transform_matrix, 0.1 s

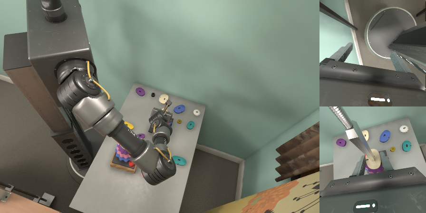R 456 -143 926, 43 54 -72, 79 -62 0, 41. L 44 164 671, 30 -22 -93, -86 -48 -16, 110. Base. Camera 133 -687 1967, 25 48 -84, 94 -33 9
right matrix: 0.444 0.787 0.429 0.456 0.569 -0.617 0.544 -0.143 0.692 0.002 -0.721 0.926; gripper: 0.041
left matrix: 0.409 -0.863 0.296 0.044 -0.852 -0.477 -0.215 0.164 0.327 -0.164 -0.931 0.671; gripper: 0.110
base: 0.000 0.000 0.000

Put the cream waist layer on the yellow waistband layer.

right matrix: 0.444 0.786 0.430 0.456 0.569 -0.618 0.543 -0.143 0.693 0.004 -0.721 0.914; gripper: 0.038
